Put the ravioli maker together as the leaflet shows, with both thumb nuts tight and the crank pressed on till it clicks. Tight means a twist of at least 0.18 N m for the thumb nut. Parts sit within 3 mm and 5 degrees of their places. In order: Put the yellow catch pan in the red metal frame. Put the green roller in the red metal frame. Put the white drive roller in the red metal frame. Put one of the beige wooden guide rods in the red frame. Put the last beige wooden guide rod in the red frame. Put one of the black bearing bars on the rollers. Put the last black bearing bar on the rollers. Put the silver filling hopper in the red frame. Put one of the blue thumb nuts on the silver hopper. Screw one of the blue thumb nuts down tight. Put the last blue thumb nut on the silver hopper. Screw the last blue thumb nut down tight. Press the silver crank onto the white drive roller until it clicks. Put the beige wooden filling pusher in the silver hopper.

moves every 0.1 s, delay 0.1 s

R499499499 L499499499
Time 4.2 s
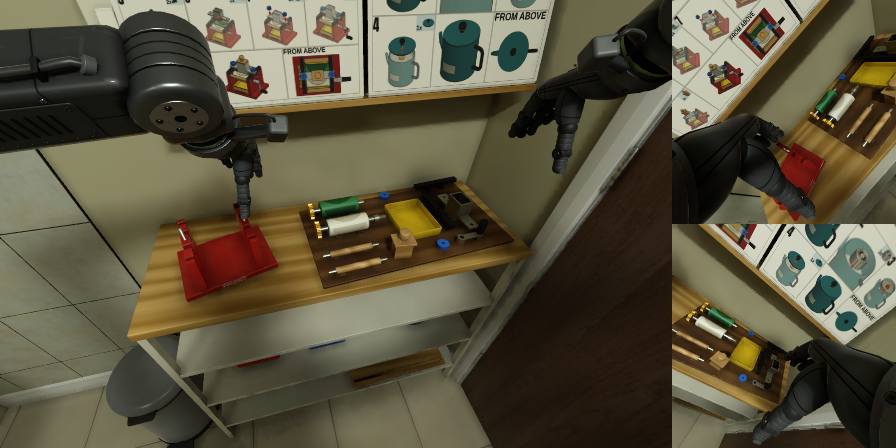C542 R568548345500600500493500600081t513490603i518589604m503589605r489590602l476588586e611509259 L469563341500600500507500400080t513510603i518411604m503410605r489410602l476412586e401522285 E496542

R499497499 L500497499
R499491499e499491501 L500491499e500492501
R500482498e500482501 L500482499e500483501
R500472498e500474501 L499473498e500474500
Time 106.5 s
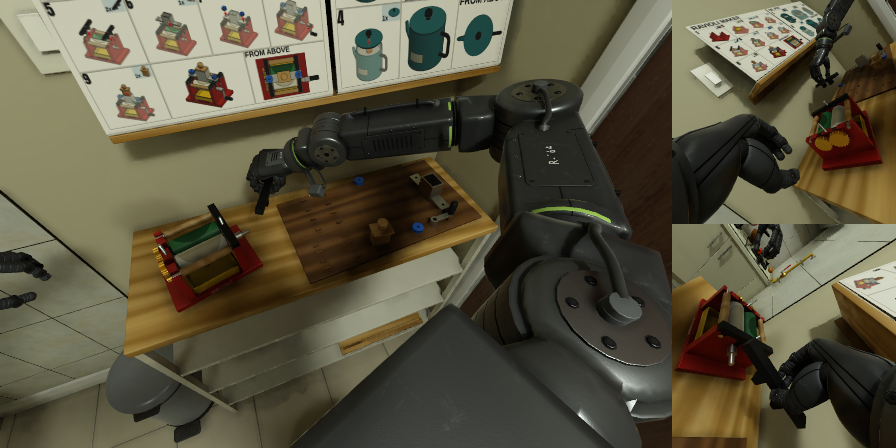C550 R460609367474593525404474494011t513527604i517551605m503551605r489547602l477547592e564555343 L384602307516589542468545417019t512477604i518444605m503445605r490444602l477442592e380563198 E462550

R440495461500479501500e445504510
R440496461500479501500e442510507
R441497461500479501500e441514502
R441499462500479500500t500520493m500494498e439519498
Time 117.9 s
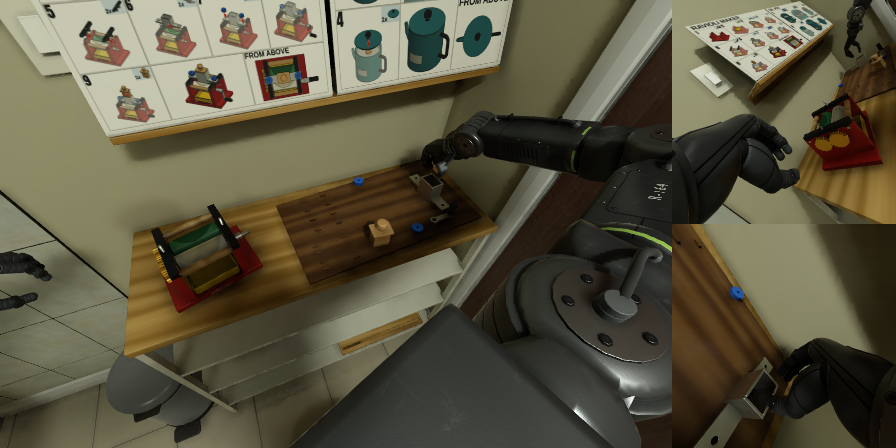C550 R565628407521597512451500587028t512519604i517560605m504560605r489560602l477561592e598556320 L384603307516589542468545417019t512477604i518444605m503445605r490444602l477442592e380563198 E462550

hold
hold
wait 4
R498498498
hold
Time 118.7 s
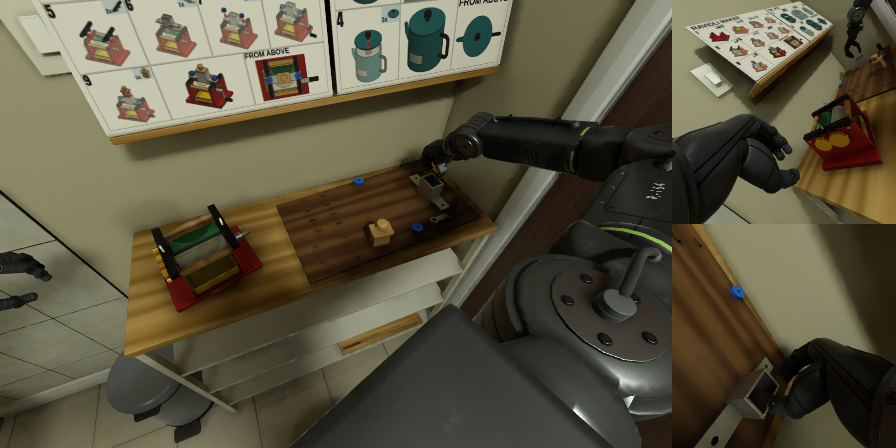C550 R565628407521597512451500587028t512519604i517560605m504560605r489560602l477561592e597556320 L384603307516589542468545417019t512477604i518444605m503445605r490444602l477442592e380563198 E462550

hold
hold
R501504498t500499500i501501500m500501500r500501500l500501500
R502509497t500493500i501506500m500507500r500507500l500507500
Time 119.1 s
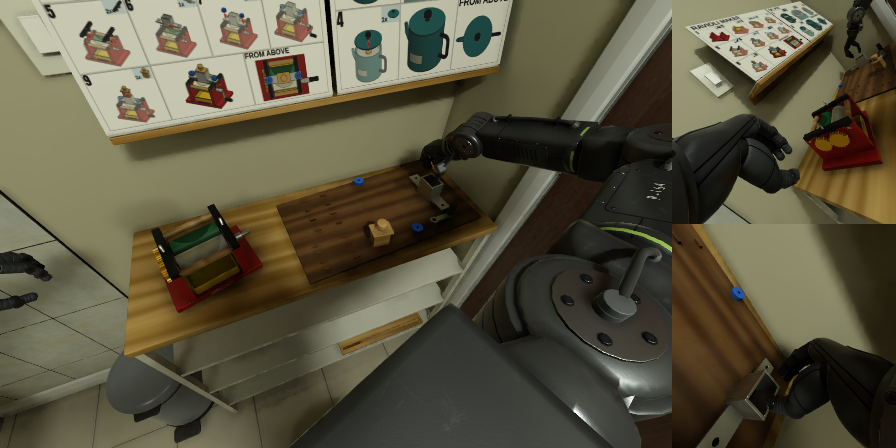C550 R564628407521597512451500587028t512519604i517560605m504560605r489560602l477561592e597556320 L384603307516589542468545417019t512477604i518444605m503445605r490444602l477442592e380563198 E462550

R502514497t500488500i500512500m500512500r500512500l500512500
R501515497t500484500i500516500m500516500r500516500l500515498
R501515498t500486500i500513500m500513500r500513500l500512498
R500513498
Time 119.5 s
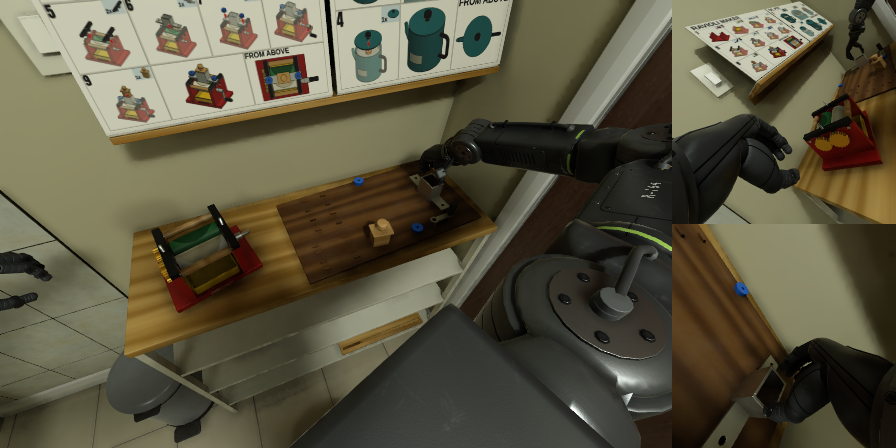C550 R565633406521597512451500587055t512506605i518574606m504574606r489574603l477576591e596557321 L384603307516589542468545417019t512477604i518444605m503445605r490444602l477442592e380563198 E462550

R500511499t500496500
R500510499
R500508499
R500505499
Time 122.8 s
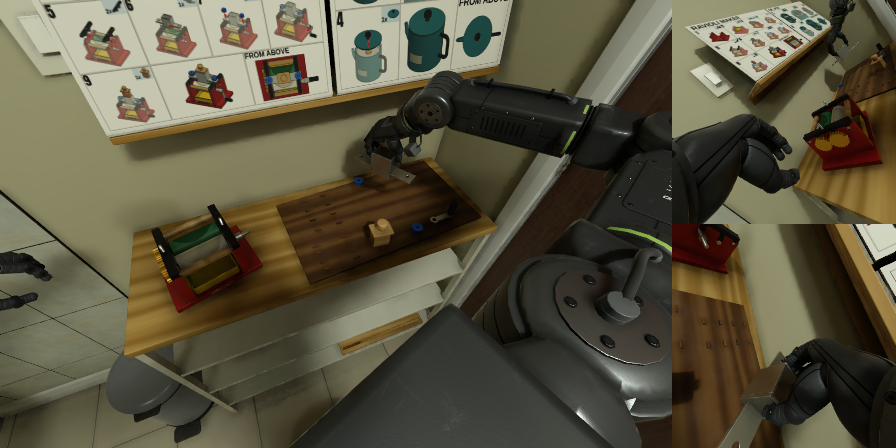C550 R524604390514597521415500553047t512508604i518568606m504568605r490568602l477562592e597554321 L384603307516589542468545417019t512477604i518444605m503445605r490444602l477442592e380563198 E462550

R435492470500476501500t501517498i500491499r500498500e474496525 Le499500501
R436492470500476500500t500516498
R437491471500476500500
R436491471500476500500t500517498
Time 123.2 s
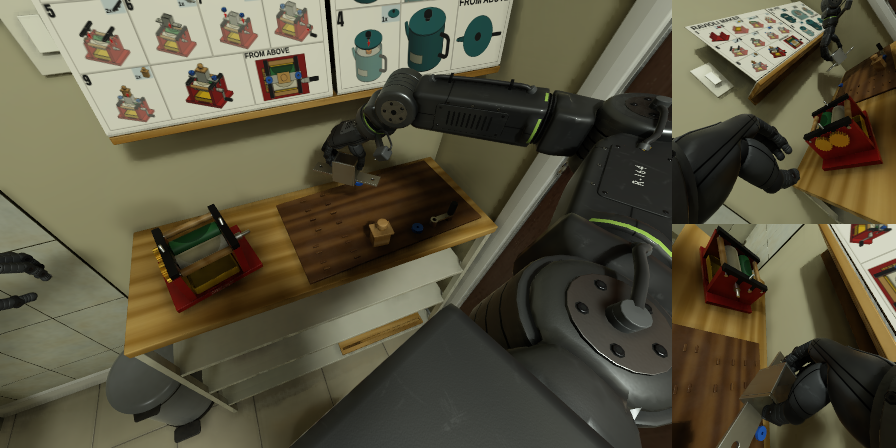C550 R499601379506597524403501524047t512508604i518568606m504568606r490568602l477562592e586552331 L384602307516589542468545417019t512477604i518444605m503445605r490444602l477442592e380563198 E462550

R435491470500476501500
R434492470500476501500
R435493470500476501500
R435494470500476501500e446494523
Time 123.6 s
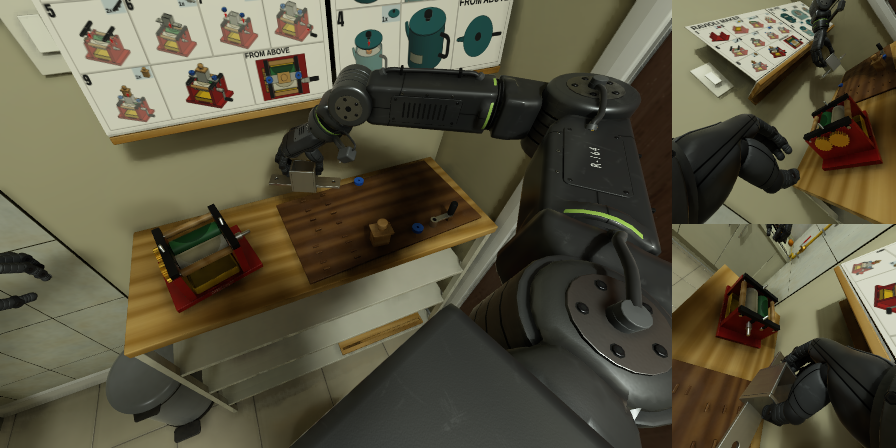C550 R480598370500597525400500499047t512508604i518568606m504568606r490568602l477562592e576551338 L384602307516589542468545417019t512477604i518444605m503445605r490444602l477442592e380563198 E462550

R435496470500477500500e443495520
R434496471500477500500e439496517
R435497471500476500500e438501513
R435497472500476501500e435503509
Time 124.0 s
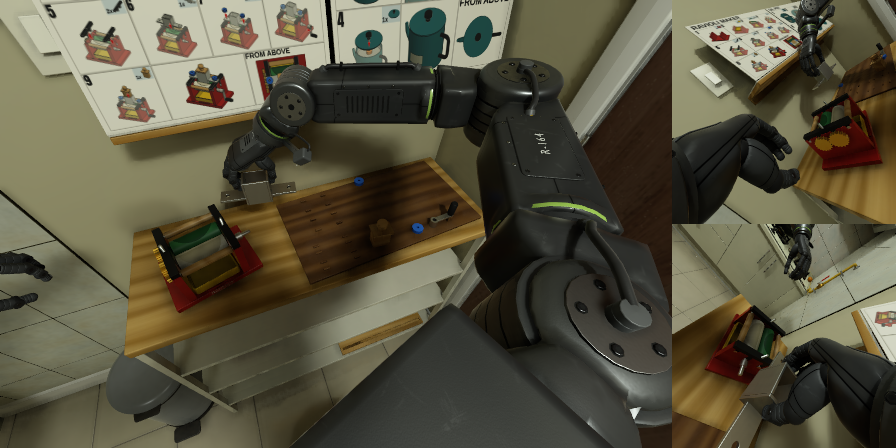C550 R454597359493597523405501468047t512508604i518568606m504568606r490568602l477562592e552549346 L385602307516589542468545417019t512477604i518444605m503445605r490444602l477442592e381563198 E462550

R436499471500476501500e435506504
R438503472500477501500e434510500
R446509475500480501500e441512496
R457515480500484501500
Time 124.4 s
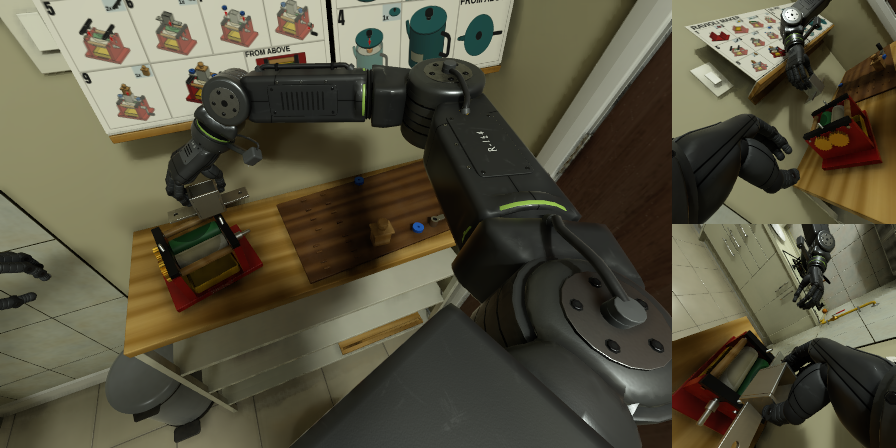C550 R433598350487597520417501444047t512508604i518568606m504568606r490568602l477562592e530552347 L385603307516589542468545417019t512477604i518444605m503445605r490444602l477442592e381563197 E462550

R474523487
R488526494500495501500
R497521498
R501513500
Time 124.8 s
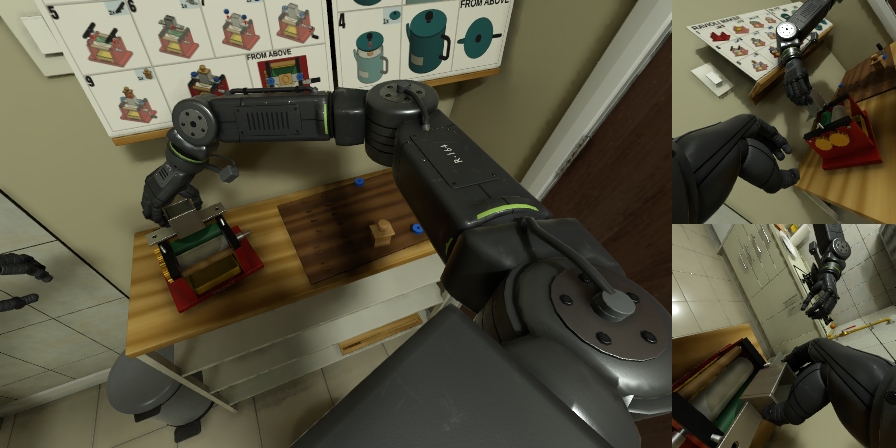C550 R426606347485597518423500437047t512508604i518568606m504568606r490568602l477562592e523556345 L385603307516589543468545417019t512477604i518444605m503445605r490444602l477442592e381563198 E462550

hold
hold
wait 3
R502499500
R503499500
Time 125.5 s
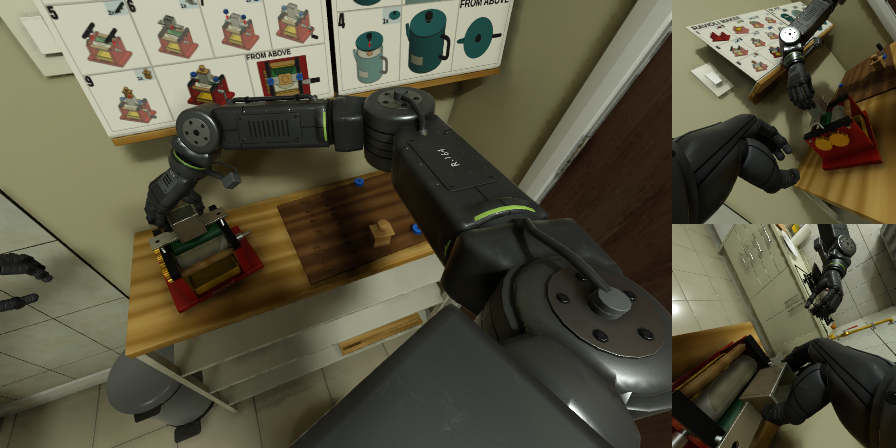C550 R426608347485597518423500436047t512508604i518568606m504568606r490568602l477562592e522559345 L385603307516589542468545417019t512477604i518444605m503445605r490444602l477442592e381563198 E462550

hold
hold
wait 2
R502501498
R502503497
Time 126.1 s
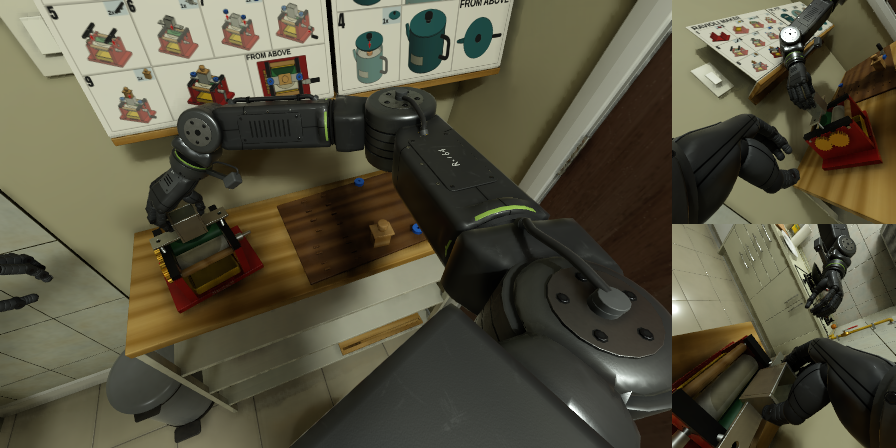C550 R426608347485597518423500436047t512508604i518568606m504568606r490568602l477562592e522559345 L385603307516589542468545417019t512477604i518444605m503445605r490444602l477442592e381563198 E462550

R502505497500501501500
R502506498
R502506499t501518498r499498500
R502506499
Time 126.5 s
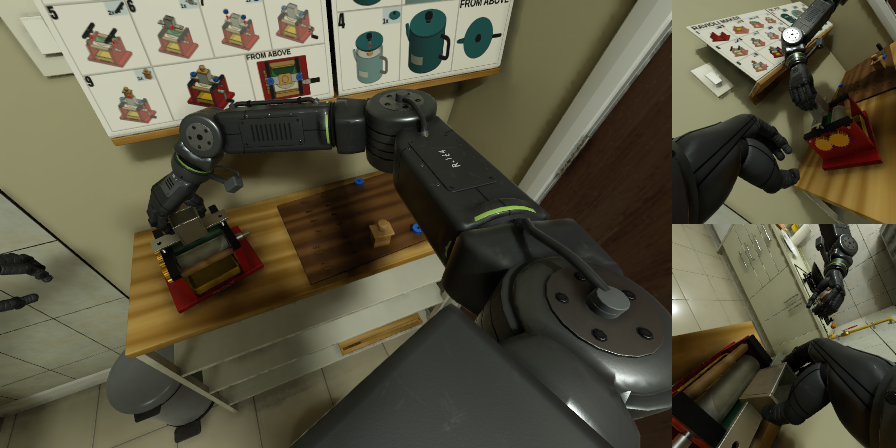C550 R426610346484597519422499437047t512508604i518568606m504568606r490568602l477562592e523560345 L385603307516589543468545417019t512477604i518444605m503445605r490444602l477442592e381563198 E462550

R501506499
R501506499
R501506499
R502506499
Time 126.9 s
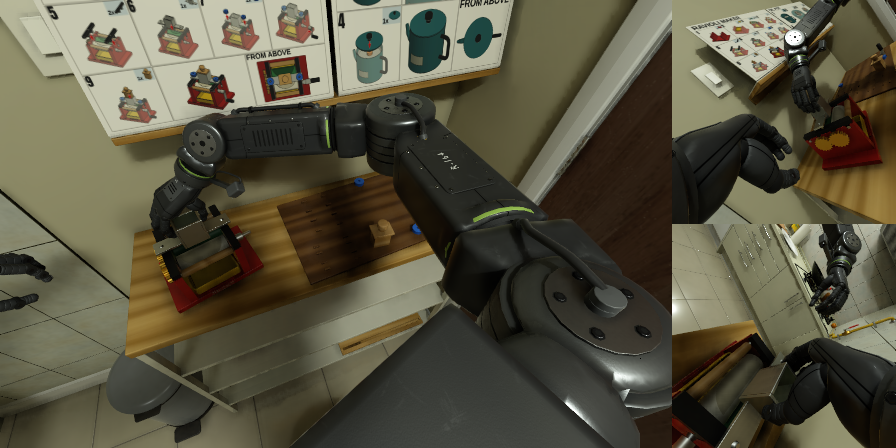C550 R426612346484597518422499437047t513508605i518568606m504568606r489568602l477562592e523561345 L385603307516589542468545417019t512477604i518444605m503445605r490444602l477442592e381563198 E462550

R502506499
R502505499
R501503499
R501501499
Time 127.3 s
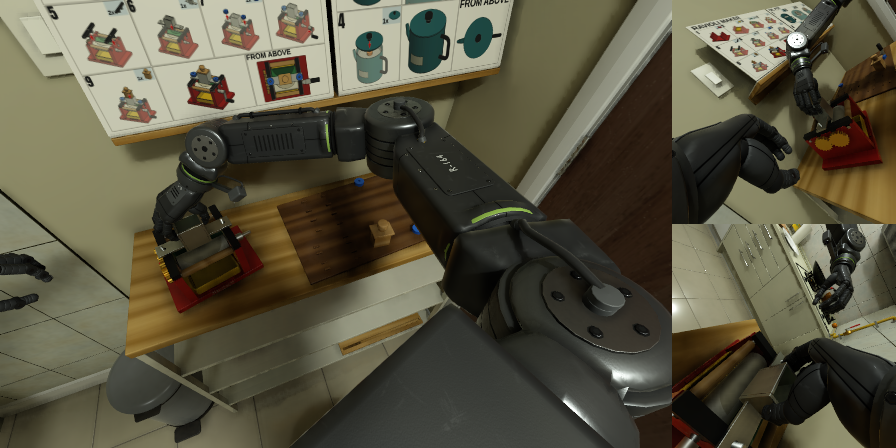C550 R426615346484597519422499437047t513508605i518568606m504568606r489568602l477562592e523562345 L385603307516589542468545417019t512477604i518444605m503445605r490444602l477442592e381563198 E462550

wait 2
R501501499t500512499i500494499m500496499
R501501500t500503500i500499500m500499500r500499500
Rt500499500i500501500m500501500r500501500l500501500
Rt500499500i500502500m500502500r500502500l500502500
Rt500498500i500502500m500502500r500503500l500503500
Rt500498500i500502500m500503500r500503500l500503500
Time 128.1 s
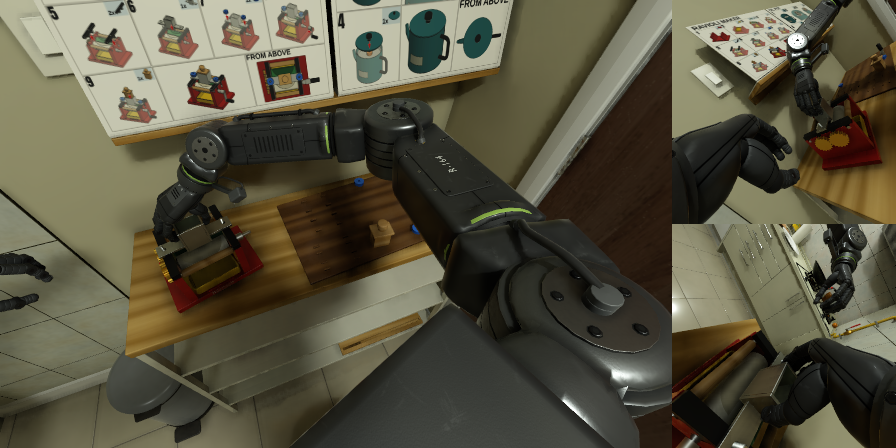C550 R426615346484597519422499437051t513506604i518570605m504569605r488568602l477563592e523563345 L385603307516589543468545417019t512477604i518444605m503445605r490444602l477442592e381563198 E462550

R501499499t500494500i500506500m500507500r500508500l500509500
Rt500495500i500507500m500508500r501508500l500514499
Rt500497500m500505500
hold
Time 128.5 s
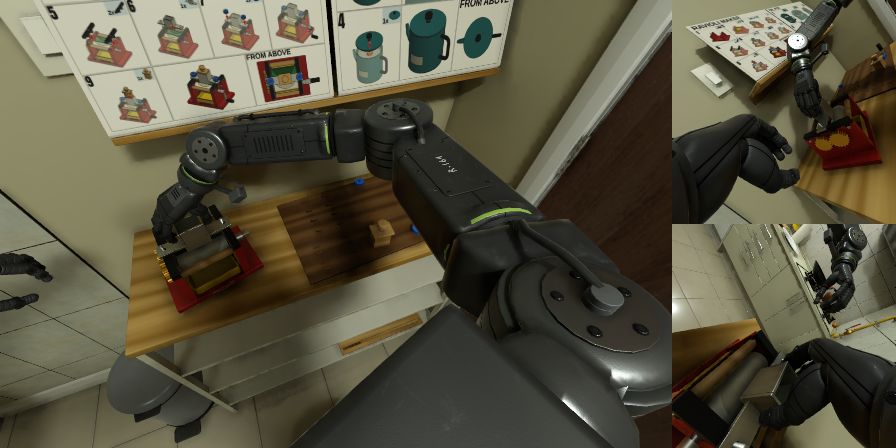C550 R426615346484597519422499437061t513501605i518575606m503576606r489576603l476574592e523563345 L385603307516589543468545417019t512477604i518444605m503445605r490444602l477442592e381563198 E462550

hold
hold
R501495500
R501483500e499489501
R504473501
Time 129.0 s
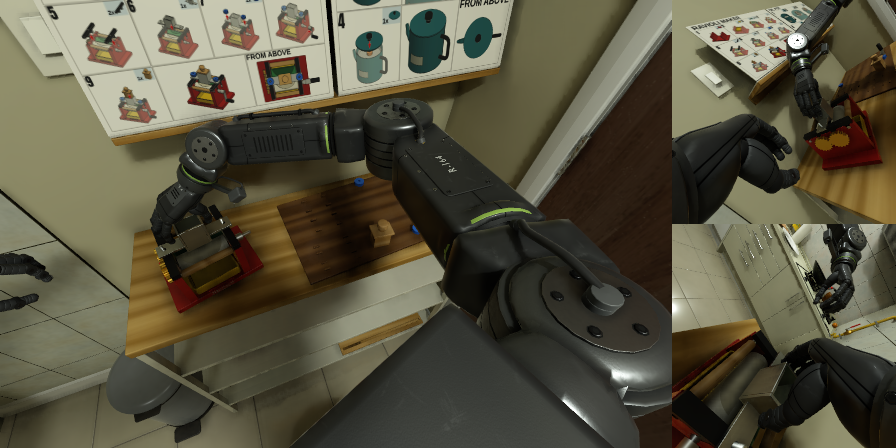C550 R426615346484597519422499437064t512501604i518578605m503577606r489578602l477578590e523562345 L385603307516589542468545417019t512477604i518444605m503445605r490444602l477442592e381563198 E462550

R512471502500503500500
R524476504499507500500
R541484507498512500500
R555491511497516500500
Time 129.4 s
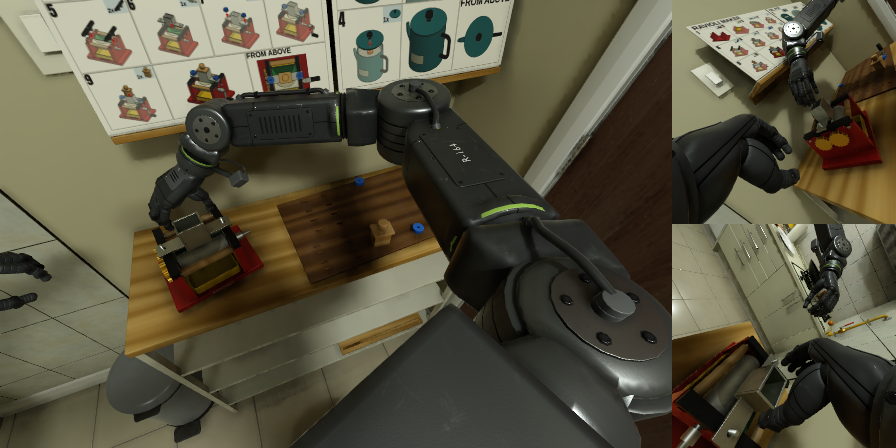C550 R431605347485597519419499441064t512501604i518578605m503577606r489578602l477578590e527556346 L385603307516589543468546417019t512477604i518444605m503445605r490444602l477442592e381563198 E462550

R564497513496519500500e564493501
R567501513495520500500e565494496
R567504513495520500500
R566507513495520499500
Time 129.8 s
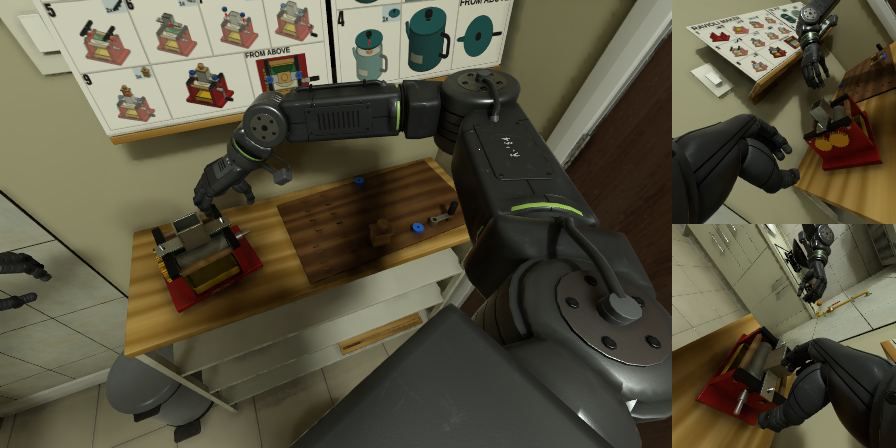C550 R451604352488598518408497460064t512501604i518578605m503577606r489578602l477578590e547554347 L385602307516589543468545417019t512477604i518444605m503445605r490444602l477442592e381563197 E462550

R566507513495520499500
R566508513495520499500
R567509514496520499500
R567510514496521499500
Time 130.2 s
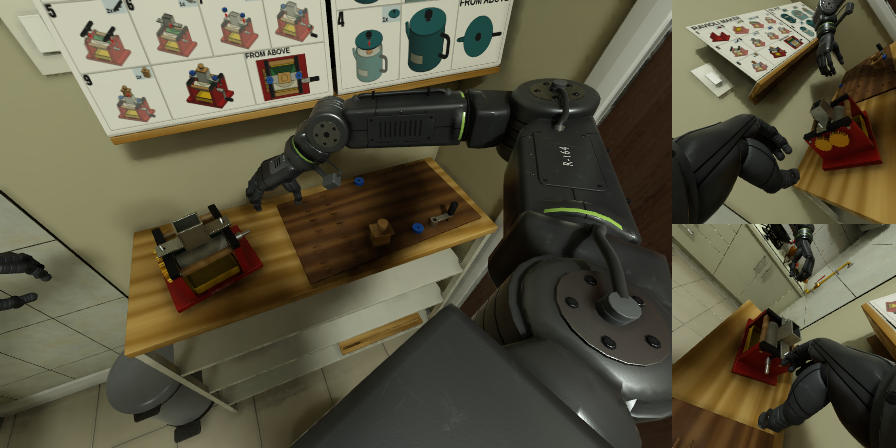C550 R476607357493599514401495486064t512501604i518578605m503577606r489578602l477578590e574554339 L385603307516589543468545417019t512477604i518444605m503445605r490444602l477442592e380563198 E462550

R567511514496521499500
R567512513496521499500
R567512513496520499500
R567512513496520499500
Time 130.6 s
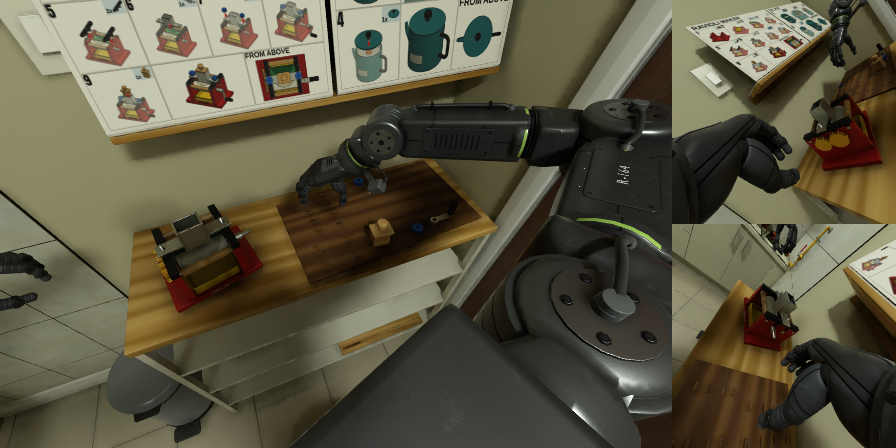C550 R496611362496599512400495508064t512501605i518578605m503577606r489578602l477578590e587555331 L384603307516589542468545417019t512477604i518444605m503445605r490444602l477442592e380563198 E462550

R566512514496520500500
R565513514496520500500
R565513514496520500500e525500466 Le500500502
R564514513496520499500e522501468
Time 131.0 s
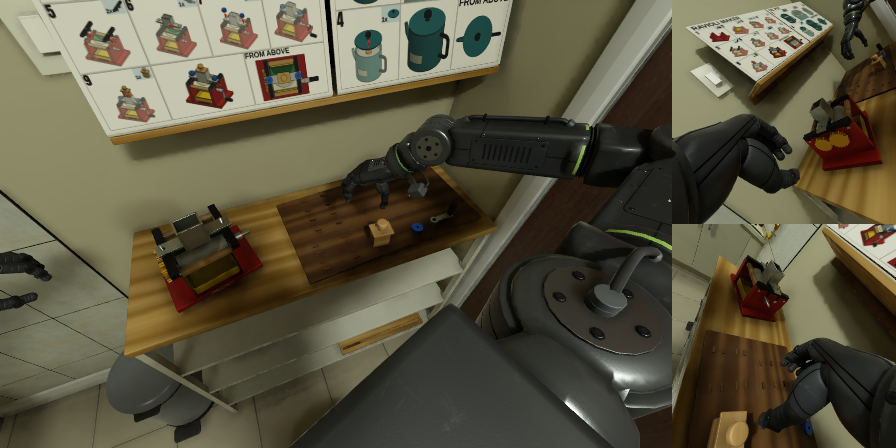C550 R518615367498600507405496531064t512501604i518578605m503577606r489578602l477578590e600554318 L384603307516589542468545417019t512477604i518444605m503445605r490444602l477442592e380563198 E462550

R564516512496520499500e518502470
R562519511496519499500
R558521511496518499500
R550523510497515500500
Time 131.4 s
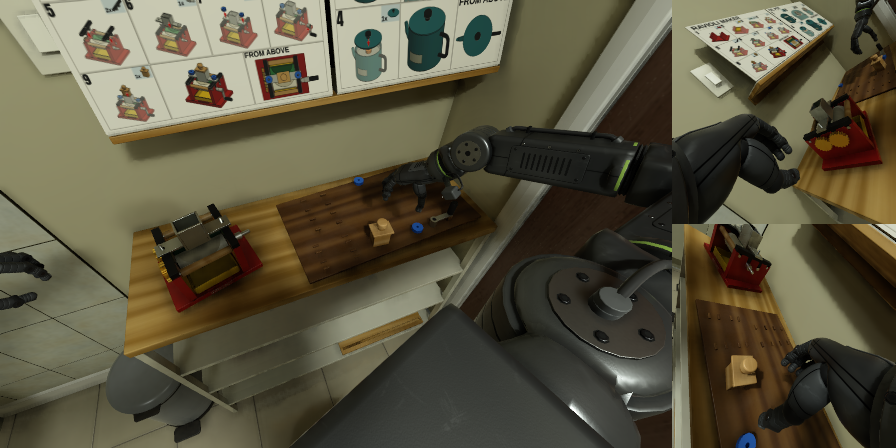C550 R540621371499600503415498552064t512501605i518578605m503577606r489578602l477578590e606554307 L384602307516589542468545417019t512477604i518444605m503445605r490444602l477442592e380563198 E462550

R535524508498511499500
R521522504
R510515501500503499500
hold
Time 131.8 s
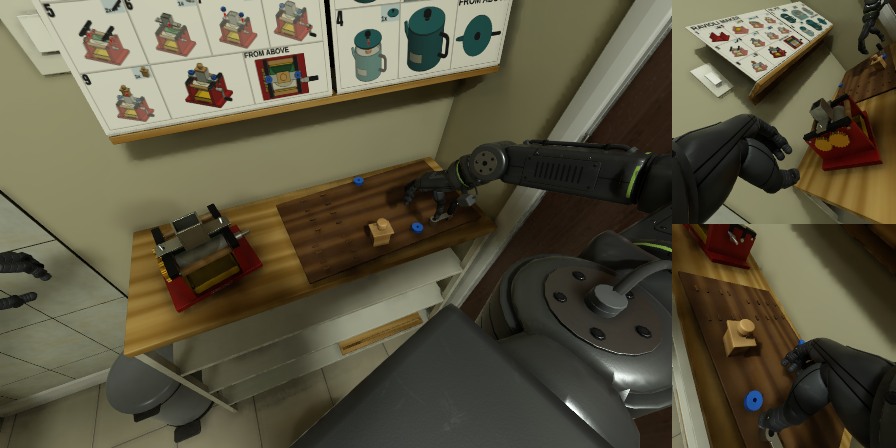C550 R552629374500600500422500562064t512501604i518578605m503577606r489578602l477578590e608554304 L384602307516589542468545417019t512477604i518444605m503445605r490444602l477442592e380563198 E462550

R501501499
hold
hold
hold
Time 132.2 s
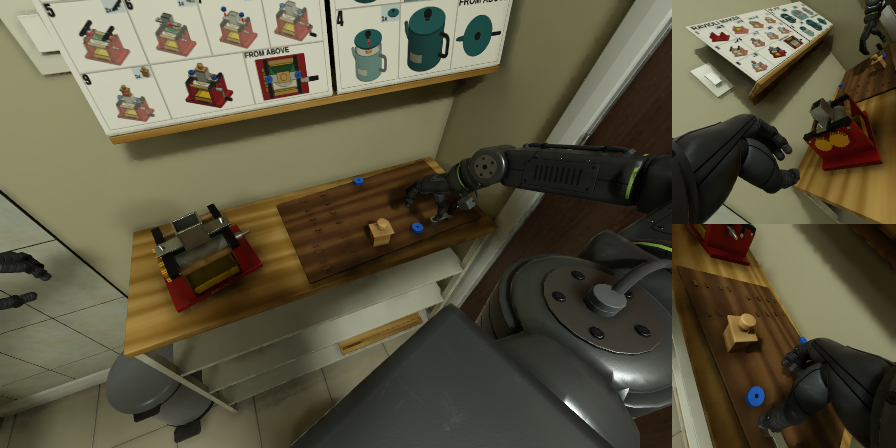C550 R552630374500600500422500563064t512501604i518578605m503577606r489578602l477578590e608554305 L384602307516589542468545417019t512477604i518444605m503445605r490444602l477442592e380563198 E462550

hold
R499499499
R498499499
hold
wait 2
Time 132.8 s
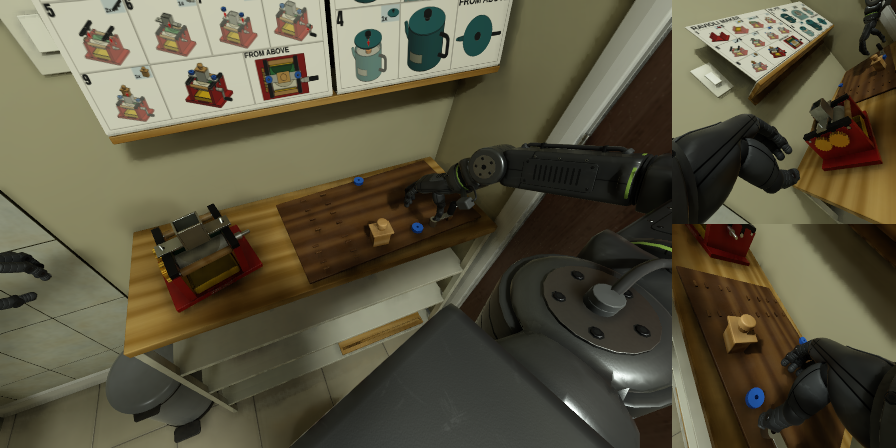C550 R551630374500600500422500563064t512501604i518578605m503577606r489578602l477578590e608554305 L384602307516589542468545417019t512477604i518444605m503445605r490444602l477442592e380563198 E462550

hold
Ri499501500m500498499
Rt500497500i498504500m500485495r500493500l500498501
Rt500493500i496508500m500470483r501469488l503479502
Rt500490499i496509499m501464465r502457468l506458488
Ri497507498m502476464r502468460l505459468
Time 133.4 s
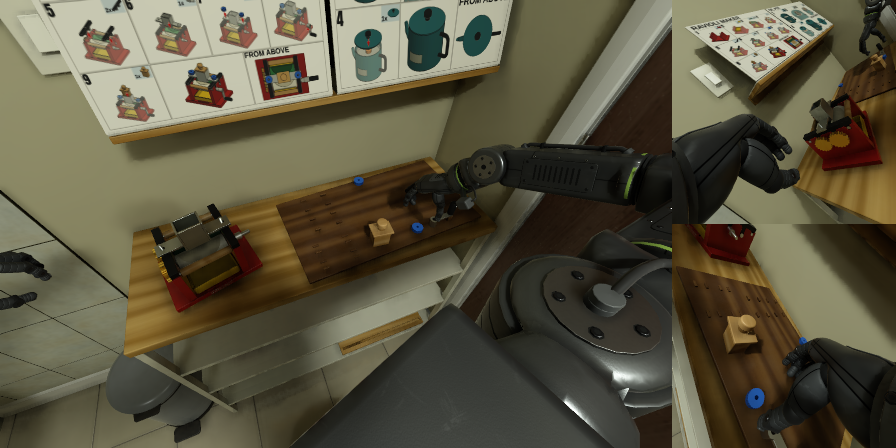C550 R551630374500600500422500563061t512495605i515584605m503553594r490556597l479565593e608554305 L384602307516589542468545417019t512477604i518444605m503445605r490444602l477442592e380563198 E462550

Rt500496499r501487467l502477461
Rl500496473
Rm500500497l500502489
Rt500501500i499498500m500500499r500500497l500501495e499495503
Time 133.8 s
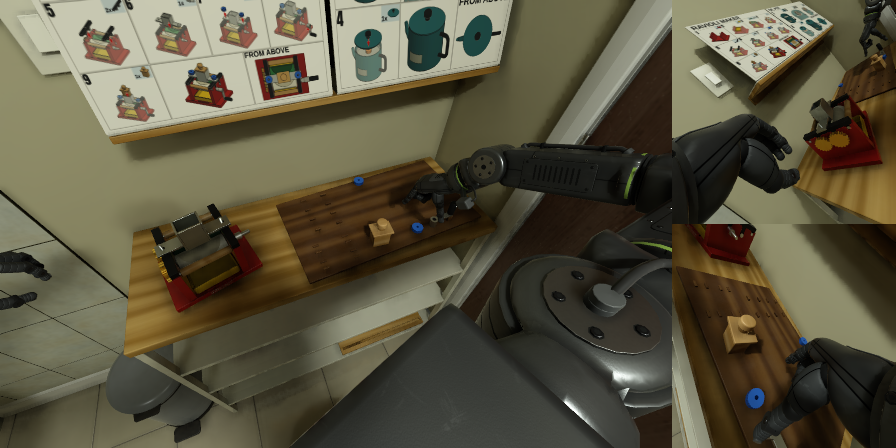C550 R551630374500600500422500563059t512490603i513587605m505537564r491534558l482532555e608554305 L384602307516589542468545417019t512477604i518444605m503445605r490444602l477442592e380563198 E462550

R501503498t500506501i499493501l501500498
R501509498t500511501i500488500
R501515498t500515500
R501517498t500512500
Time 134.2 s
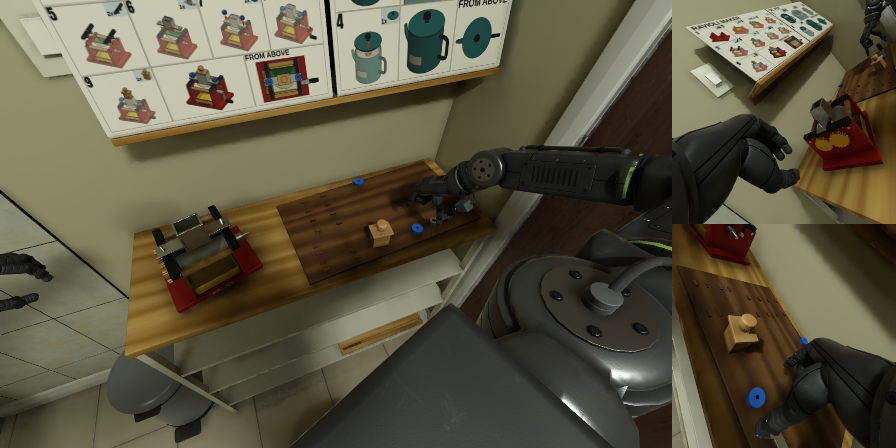C550 R551632374500600500422500563049t512496604i512578607m505537563r491534555l482533550e607554306 L384603307516589542468545417019t512477604i518444605m503445605r490444602l477442592e380563198 E462550

R501518498t500511500i500494499
R500518498
R500518499t500501500i500498500
R501517499t501511499i501489499m500500499r500500499l500500499
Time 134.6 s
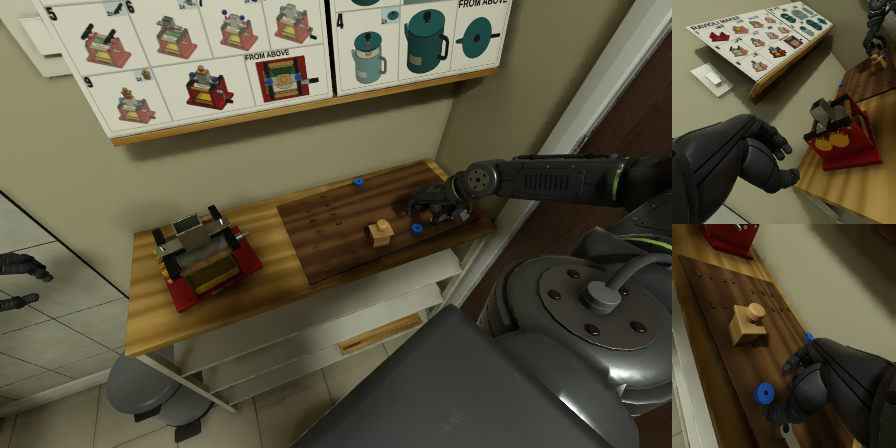C550 R552639373500600500422500563029t512511605i513568605m505537563r491534555l482533550e605555309 L384603307516589542468545417019t512477604i518444605m503445605r490444602l477442592e380563198 E462550

R501515499t500501500i500498500r501500500l500500499
R501514499t501509499i501490499r500500499
R501511498t499496500i499504500r500500501l500500501
R500508499t500497500m500500501
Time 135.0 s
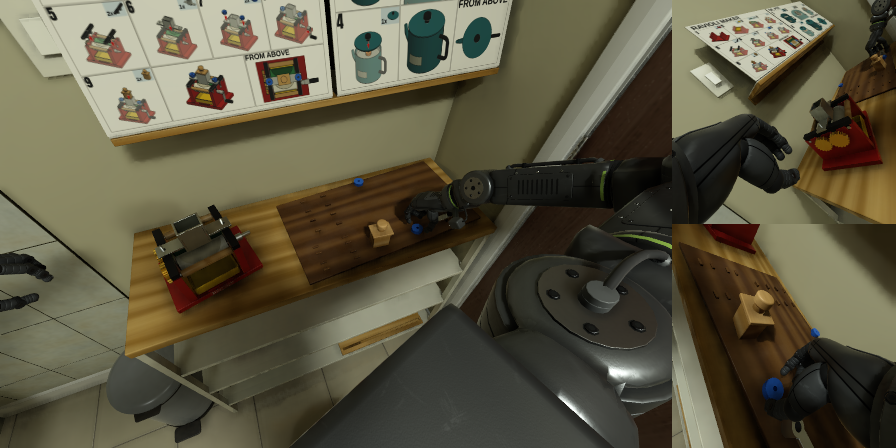C550 R552644373500600500422500563022t513515604i513563605m505537562r492534555l482533550e604555311 L384603307516589542468545417019t512477604i518444605m503445605r490444602l477442592e380563198 E462550

R500504499
hold
hold
hold
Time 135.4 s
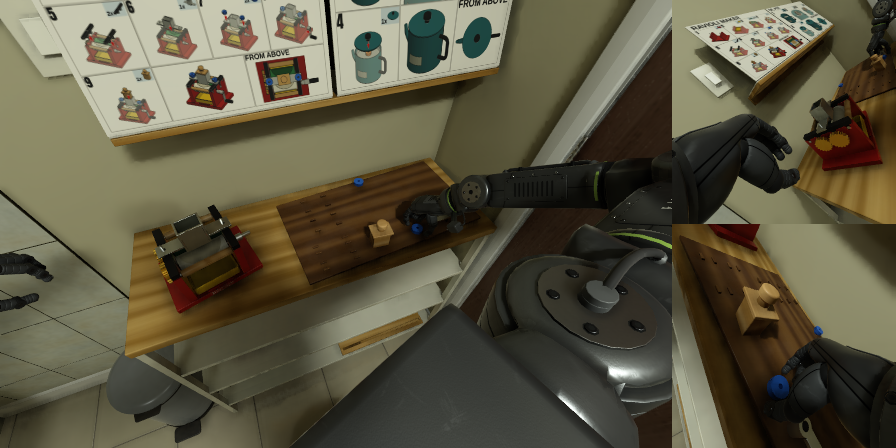C550 R552646373500600500422500563026t513513604i512567605m505537563r492534556l482533551e603556312 L384603307516589542468545417019t512477604i518444605m503445605r490444602l477442592e380563198 E462550

Rt500504500i500496500
Rt500505500
Rt500505500i500495500
Rt500504500i500496500
Rt500503500i500496500
Rt500503500i500497500
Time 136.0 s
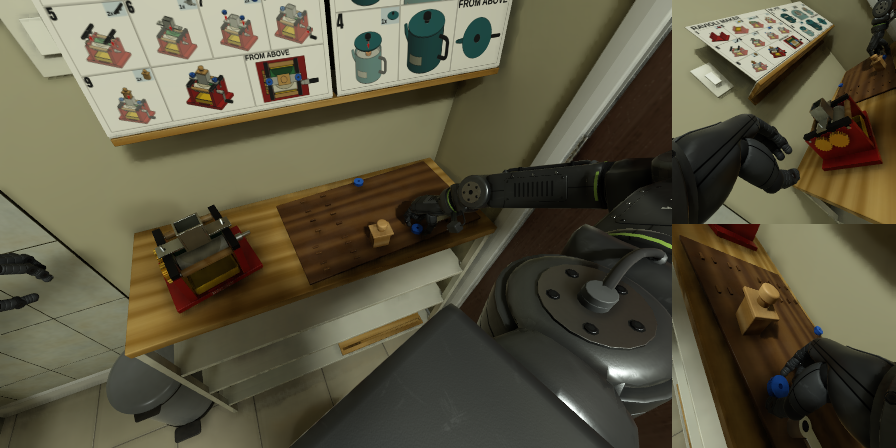C550 R552646373500600500422500563018t513518604i513561605m505537563r492534556l482533551e603556312 L384603307516589542468545417019t512477604i518444605m503445605r490444602l477442592e380563198 E462550

Rt500503500i500496500
Rt500503500
Rt500504500i500497500
Rt500501500i500499500l500500499
Rt500505499i501494499m500500499r500500499
Rt500510497i501489497m500500497r500500497l501500498
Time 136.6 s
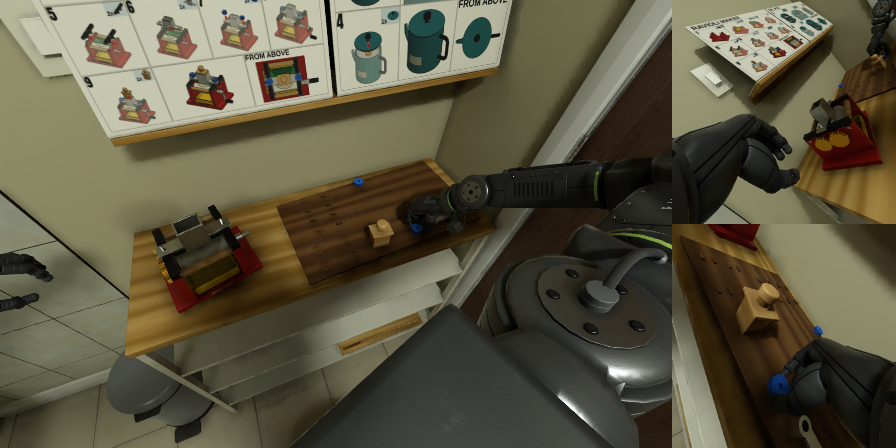C550 R552646373500600500422500563014t513521605i513558605m505537563r492534556l482533550e603556312 L384603307516589542468545417019t512477604i518444605m503445605r490444602l477442592e380563198 E462550

Rt501512497i502487497l501500498
Rt501513497i502487497m500500497
R500496498m500500497r500500498l501500498
R499484498r500500498
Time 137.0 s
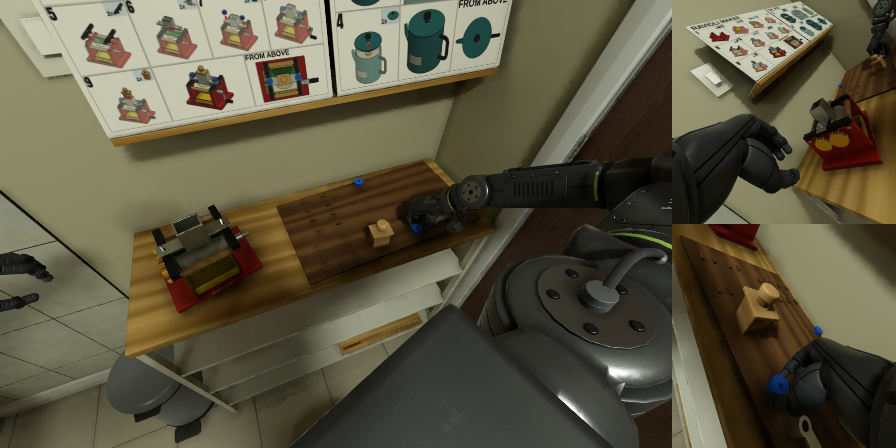C550 R552646373500600500422500563012t513522604i513557605m505537559r492534553l482533548e603556312 L384603307516589542468545417019t512477604i518444605m503445605r490444602l477442592e380563198 E462550

R496471497500499500500m500500497r500500498l500500498
R486458496
R474452494500498500500m500500498r500500498l500500498
R461454493500497500500m500500498r500500498
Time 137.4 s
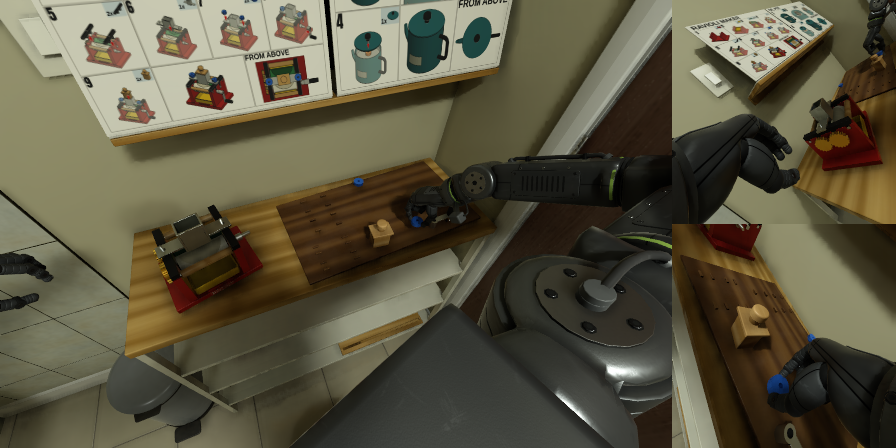C550 R548634372500600500421500562012t513523604i513557605m505537556r492533551l482533546e606553308 L384603307516589542468545417019t512477604i518444605m503445605r490444602l477442592e380563198 E462550

R451460492500497501500
R444467491500496501500
R440472490500496501500m500501498r500501499l500501499
R438476490500496500500
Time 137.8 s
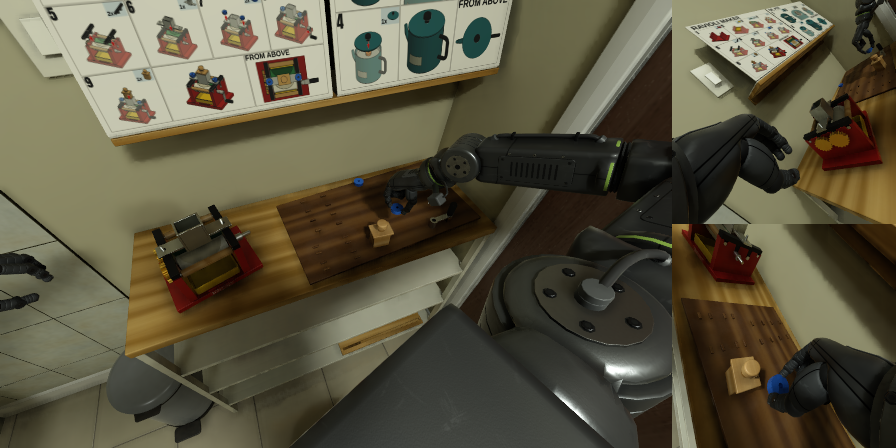C550 R533623370500600500419500559012t513523604i513557605m505537554r492533549l482533545e605553310 L384603307516589542468545417019t512477604i518444605m503445605r490444602l477442592e380563198 E462550

R437479490500496500500
R437480490500496500500
R436482489500495501500t502513496r499501499l500501499
R436485489500495501500e462502538
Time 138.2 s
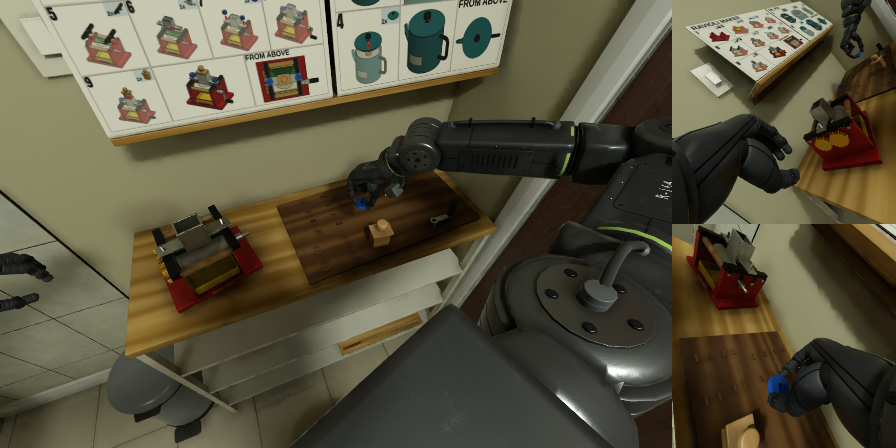C550 R511616367501600500416501555012t513523604i513557605m505538552r492534548l482534544e597555321 L384603307516589542468545417019t512477604i518444605m503445605r490444602l477442592e380563198 E462550

R435487489500496501500e457500539
R434488490500496501500e451498538
R433489490501496501500t501512497r500501499
R433490491501495500500
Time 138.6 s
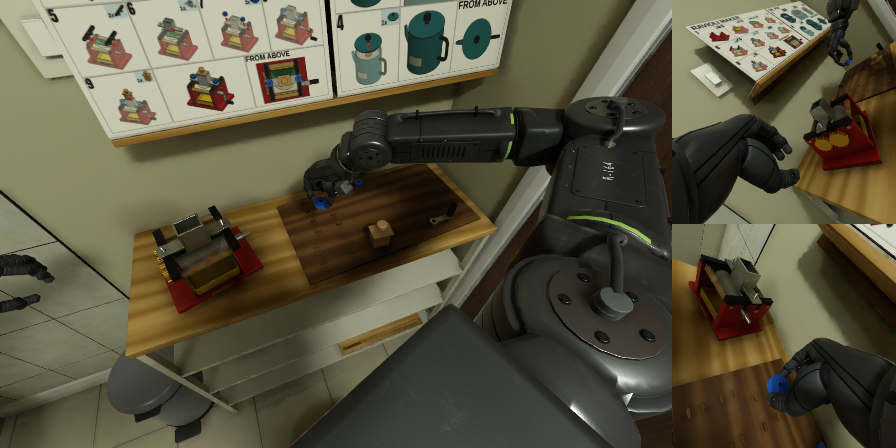C550 R486612363500600500413500550012t514523604i513557605m505538552r491535547l482535543e579555336 L384603307516589542468545417019t512477604i518444605m503445605r490444602l477442592e380563198 E462550

R434491491500495500500
R434493491500496501500
R434495491500496501500
R433497491501496501500
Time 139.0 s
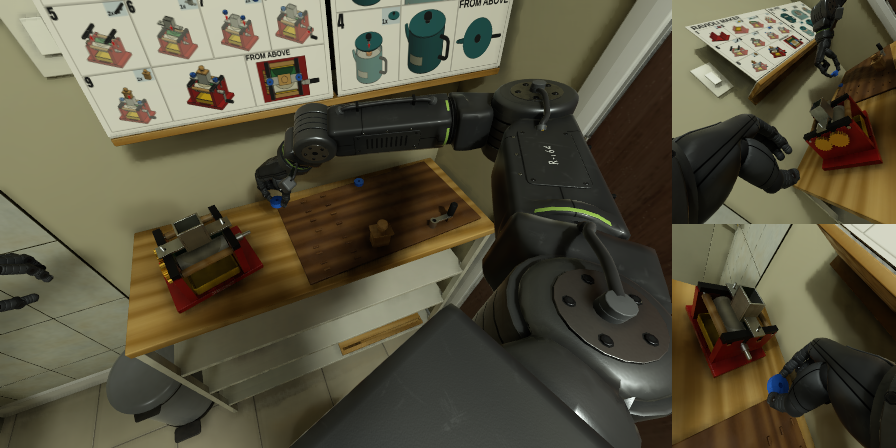C550 R463609360500600499411501545012t514523604i513557605m505538552r491536547l482535543e559555345 L385603307516589542468545417019t512477604i518444605m503445605r490444602l477442592e381563198 E462550

R434498491501496501500e436500510
R440499491501496501500e440500506
R451502492500497501500
R469509495500498501500
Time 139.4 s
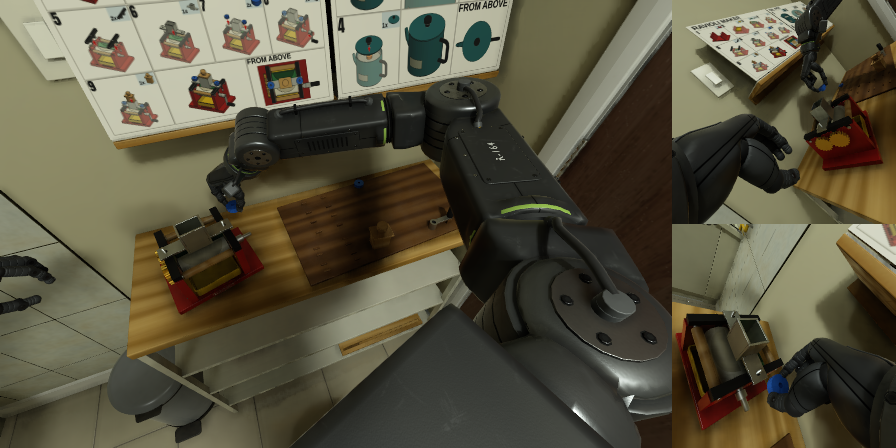C550 R444610358500600500409500542012t514523604i513557605m505538552r491536547l482535543e543556347 L385604307516589542468545417019t512477604i518444605m503445605r490444602l477442592e381563198 E462550

R483511497
R494511499501499501500
R499507499
R500503500
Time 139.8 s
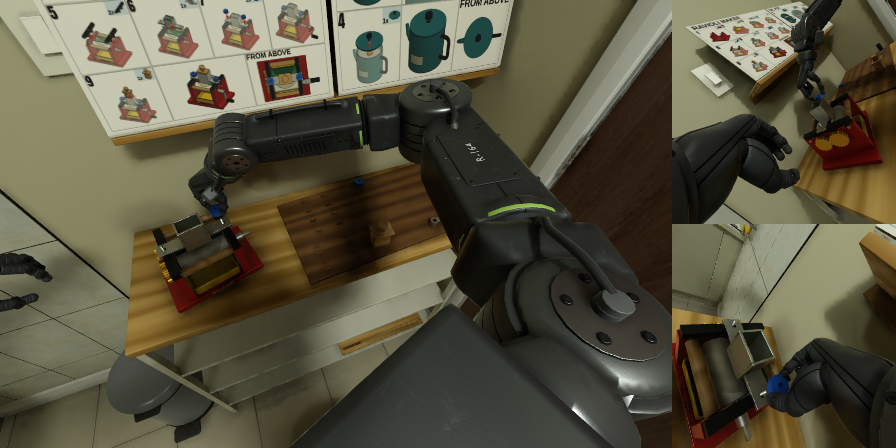C550 R438612357500600500408500540012t514523604i513557605m505538552r491536547l482535543e534557347 L385603307516589542468545417019t512477604i518444605m503445605r490444602l477442592e381563198 E462550

hold
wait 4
R502500499
R503500499
hold
